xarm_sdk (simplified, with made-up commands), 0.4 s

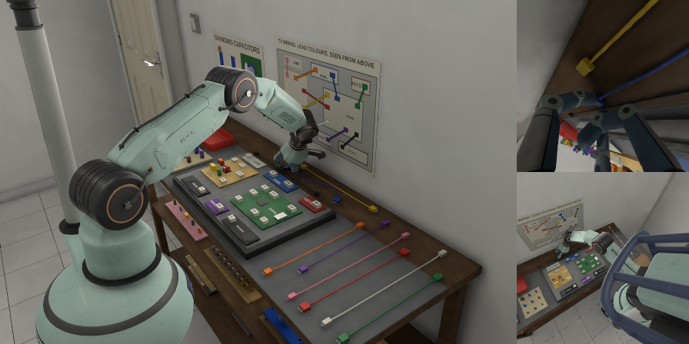R 641 302 15, 11 52 -85, -93 -24 -26, 27, tips 0 -18 139, -18 -10 95, -22 13 147. Base. Camera -118 -802 758, 43 76 -49, 84 -53 -8
arm.set_servo_cartesian([640.5, 302.0, 15.4, -162.8, 27.2, -67.6])
arm.set_gripper_position(162)
arm.move_thumb(0.0, -18.2, 139.5)
arm.move_index(-17.9, -10.2, 95.5)
arm.move_middle(-22.3, 12.8, 146.9)
base.move(0.0, 0.0, 0.0)

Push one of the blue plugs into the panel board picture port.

arm.set_servo_cartesian([643.7, 302.9, 10.0, -162.7, 27.2, -67.6])
arm.move_thumb(0.0, -18.2, 140.2)
arm.move_index(-17.8, -9.9, 95.7)
arm.move_middle(-22.6, 12.9, 147.2)
base.move(0.0, 0.1, 0.0)
